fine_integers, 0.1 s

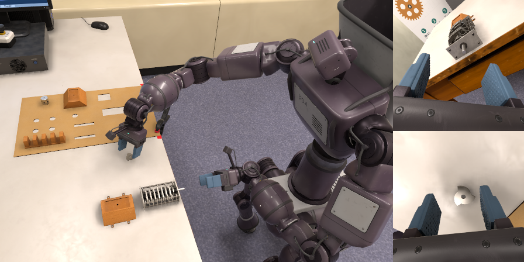R 795 -197 829, 23 20 -95, 65 -76 0, 58. L 554 7 820, 100 -1 0, 0 -68 -74, 75. Camera 869 633 1734, -27 -67 -69, -95 30 8
79475,-19696,82868,-28101,-10427,-4393,5758,55414,712,81970,-17268,7699,-17397,7527

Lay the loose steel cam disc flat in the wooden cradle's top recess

79620,-19618,82351,-28113,-10472,-4386,5758,55393,731,81971,-17262,7693,-17402,7527
